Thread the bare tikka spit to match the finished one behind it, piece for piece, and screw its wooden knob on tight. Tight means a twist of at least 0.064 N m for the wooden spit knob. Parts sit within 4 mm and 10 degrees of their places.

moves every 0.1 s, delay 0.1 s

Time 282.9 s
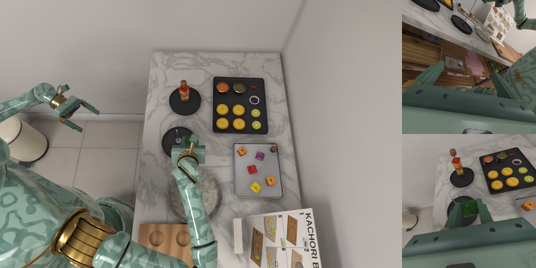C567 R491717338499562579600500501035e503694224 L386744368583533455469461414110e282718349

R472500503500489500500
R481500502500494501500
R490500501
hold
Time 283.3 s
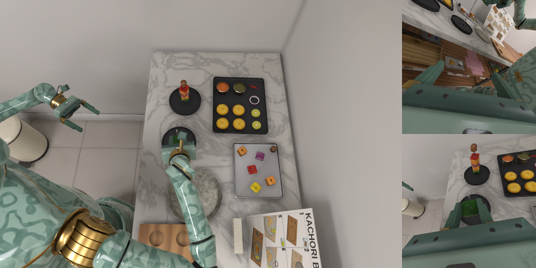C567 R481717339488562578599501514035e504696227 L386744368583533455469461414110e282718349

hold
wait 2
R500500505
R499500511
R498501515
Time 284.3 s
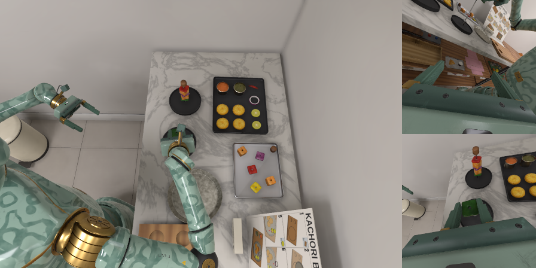C567 R480718347488562578599501515035e503704236 L386744368583533455469461414110e282718349

R499501509
R499503505
R500506502
R500507500
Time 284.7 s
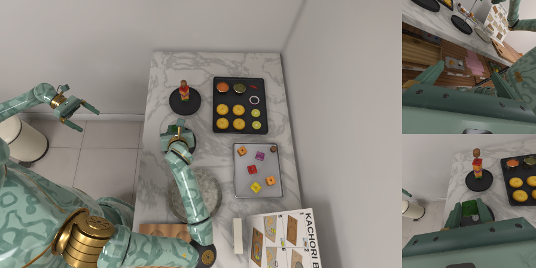C567 R480719351488562578599501514035e502707241 L386744368583533455469461414110e282718349

R500507500
R500507500
R500506500
R500504499
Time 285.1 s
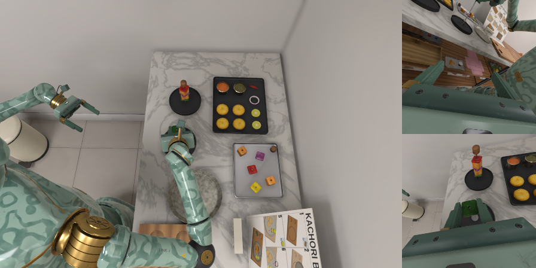C567 R480722351488562578599501514035e501708241 L386744368583533455469461414110e282718349

hold
hold
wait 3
R499499500
hold
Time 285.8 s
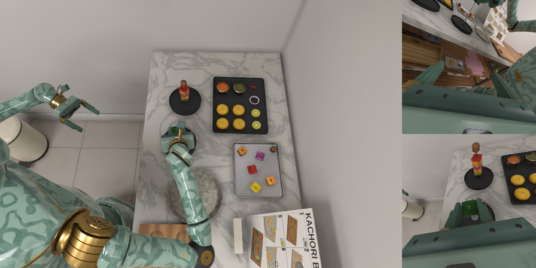C567 R480723351488562578599501514035e501708240 L386744368583533455469461414110e282718349

hold
R500499499
hold
R500501499
R500507500
R500515500e494511497
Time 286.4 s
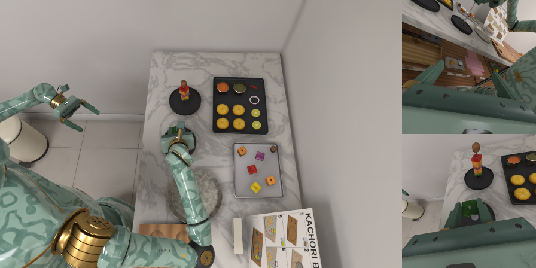C567 R480724351488562578599501514035e501709240 L386744368583533455469461414110e282718349

R500522500
R500527500
R499529500
R499529499
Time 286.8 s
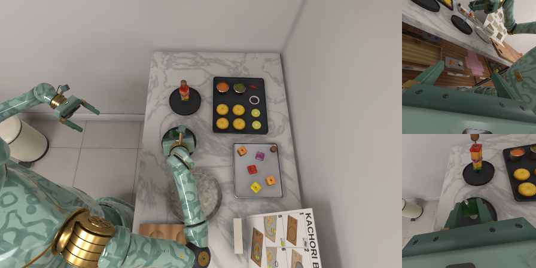C567 R480733351488562578599501515035e498713239 L386744368583533455469461414110e282718349

R500528499
R500527500
R500521500e491511497
R500513499
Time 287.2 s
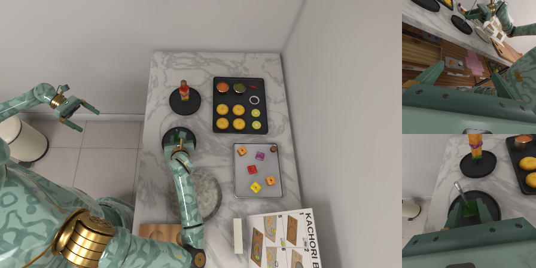C567 R479746351488562578599501515035e494719237 L386744368583533455469461414110e282718349

R500506499
R500502500500500500514
hold
hold
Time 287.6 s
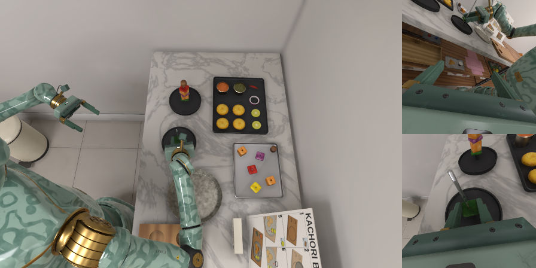C567 R480748351488562578599501515049e493720237 L386744368583533455469461414110e282718349

hold
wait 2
R500495495
R501489489
R504481481500502500500
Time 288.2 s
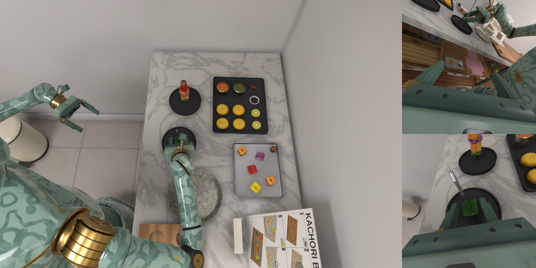C567 R480746349488562578599501514049e494718235 L386744368583533455469461414110e282718349

R509477477500505500500
R517479480500510500500e505483480
R526484486500515500503e501491485
R533491493500517500500e498499493
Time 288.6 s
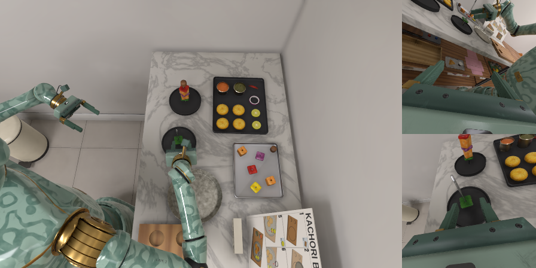C567 R487737341499562579600501501052e497710226 L386744368583533455469461414110e282718349

R537497498499518500495e497505500
R538499500499519500500e495510505
R538499500500519500500e495511507
R537500500500518500500e496511508
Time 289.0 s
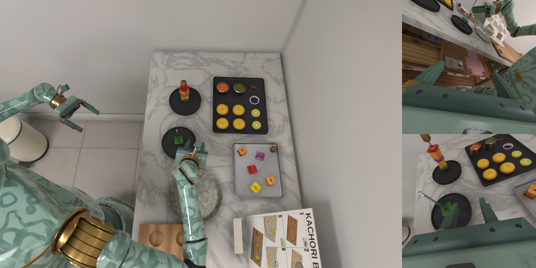C567 R502736341519562576597501475047e495713228 L386744368583533455469461414110e282718349

R538501500499518499500e496511511
R538499500499518499500e496511514
R537499499500519500500e496511515
R537500499500519500500e496511516
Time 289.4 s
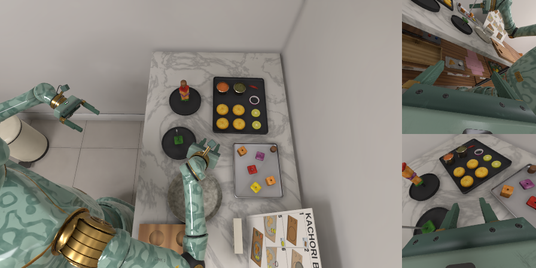C567 R516736340536563569589500454047e494716231 L386744368583533455469461414110e282717349

R537502499500518500500e496511519
R536504499499518499500
R535506498499519499500
R534510498500519500500
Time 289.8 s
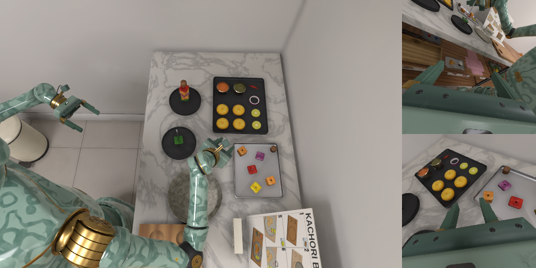C567 R532738340553563557573500432047e493721238 L386744368583533455469461414110e282718349

R533514498500518500500
R530517499500516499500
R525519499499514499500
R518517499499509500500
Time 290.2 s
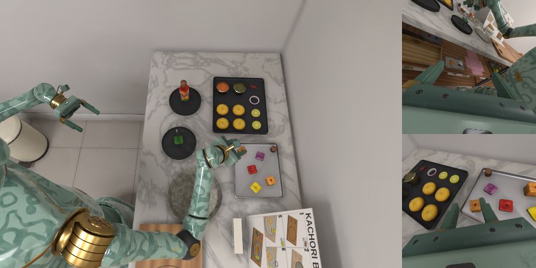C567 R545744339565563542554500416047e491724247 L386744368583533455469461414110e282718349

R512512499500504500500
R505506499
R501502500
hold
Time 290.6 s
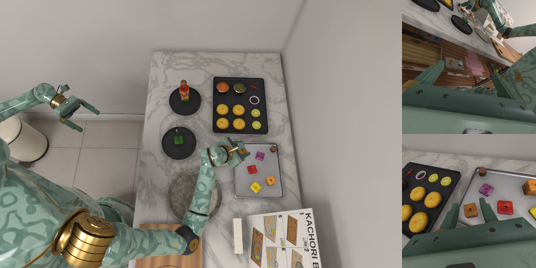C567 R550748339567563538549500413047e490725251 L386744368583533455469461414110e282718349

hold
hold
R500504500500500500496
R499509500
R499512500
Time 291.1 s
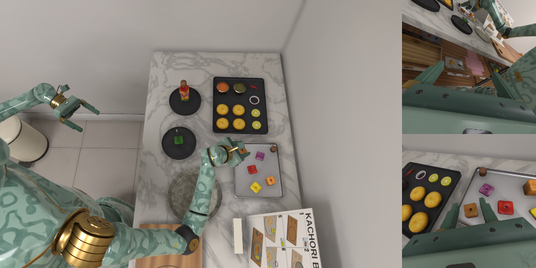C567 R550750339567563538549499413043e490725251 L386744368583533455469461414110e282718349

R500513500501501500500
R500511500
R500508500
R500504499
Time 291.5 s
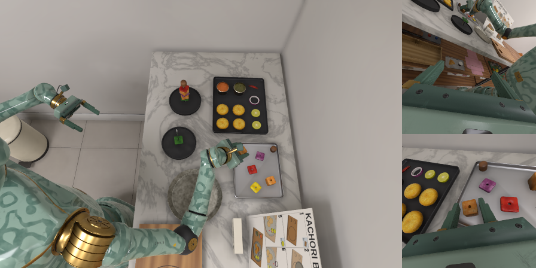C567 R550754340568563538549500413043e489726251 L386744368583533455469461414110e282718349

hold
hold
R499499500500500500484
Re498502501
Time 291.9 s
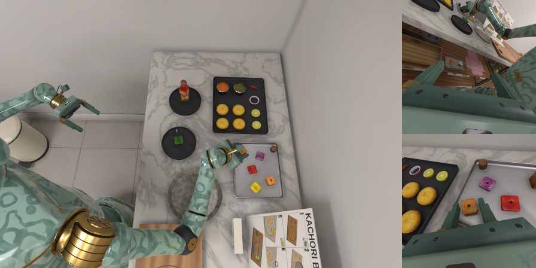C567 R550756339568563538549500413043e488726251 L386744368583533455469461414110e282718349

hold
R500500499
hold
hold
hold
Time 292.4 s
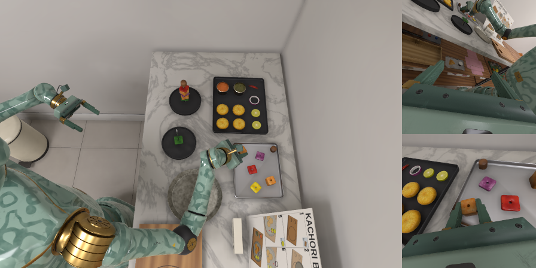C567 R549756339568563538549500413031e488727251 L386744368583533455469461414110e282718349

R500492500
R500482500500499500500
R498470500500495500500
R495463501500491500500
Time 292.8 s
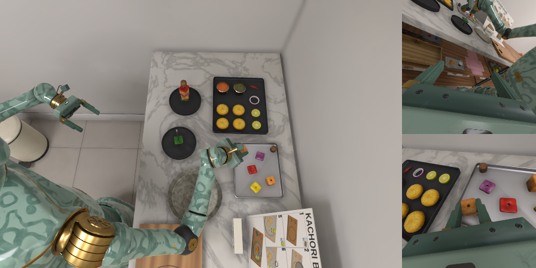C567 R549751339567563539550500413031e489726251 L386744368583533455469461414110e282718349

R487463501500486500500e512486486
R479467502500482500500e511485481
R471472501500481500500e511485478
R466475501500480500500e510484478
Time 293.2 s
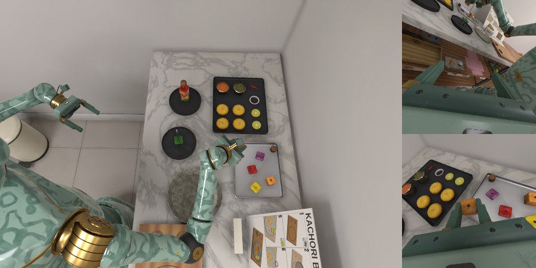C567 R543736340558563552567500426031e494720245 L386744368583533455469461414110e282718349

R463478501500480501500e509483479
R462478501500480501500e509482481
R462479500500480500500e508482483
R462481500500480500500e508482485
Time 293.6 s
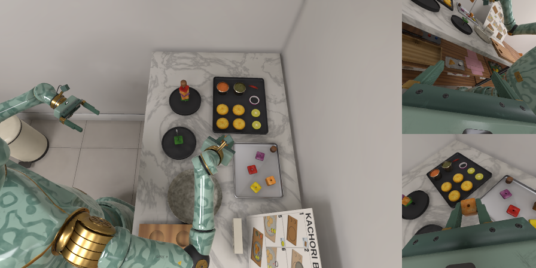C567 R528727340541563566585500447031e498714236 L386744368583533455469461414110e282718349

R461482500500480501500e507482487
R459484499500480501500e506483489
R459485499500480500500e505485491
R458488499500480500500e504488493
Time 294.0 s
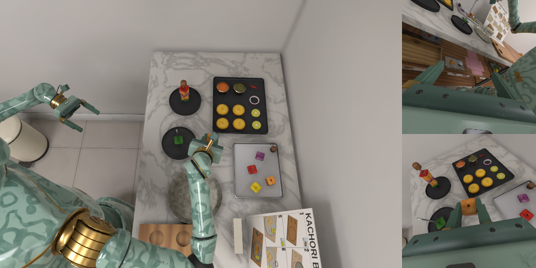C567 R509719340518563575597499477031e501705230 L386744368583533455469461414110e282718349

R457491499500480501500e503490495
R457493498500480501500e502494497
R457495497500481501500
R459497498500484500500
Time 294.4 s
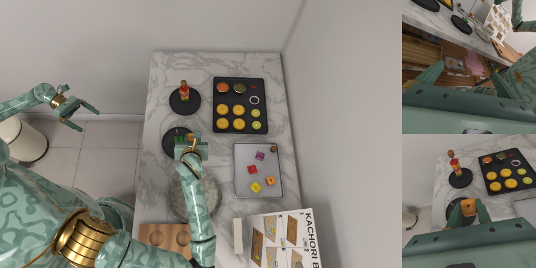C567 R493716340499563577600500501031e502702228 L386744368583533455469461414110e282718349

R468499498500489500500
R479500499
R489500499
hold
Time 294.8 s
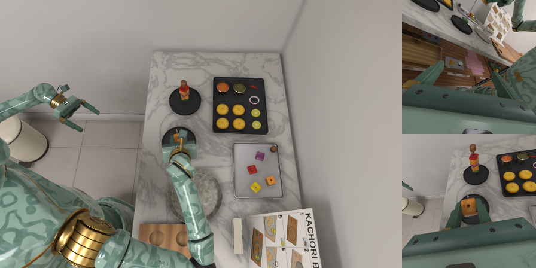C567 R482716339489563577599500514031e502702230 L386744368583533455469461414110e282718349

hold
hold
hold
R500500505
R499501510
